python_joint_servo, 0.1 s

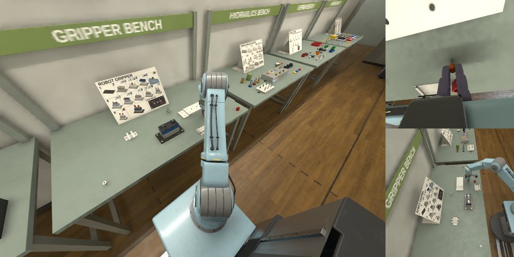R joints 41 52 3 77 -18 60 -54, 536 -393 40, 0 1 -100, -1 -100 -1, 10. Torso joints 458. Base. Camera 3 135 665, 54 -42 -73, -62 -78 0
arm.servo_j([0.718, 0.911, 0.048, 1.347, -0.321, 1.045, -0.936])
arm.gripper.move(0.010)
torso.move(0.458)
base.move(0.000, 0.000, 0.000)

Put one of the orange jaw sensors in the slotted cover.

arm.servo_j([0.712, 0.887, 0.047, 1.356, -0.325, 1.062, -0.937])
arm.gripper.move(0.000)
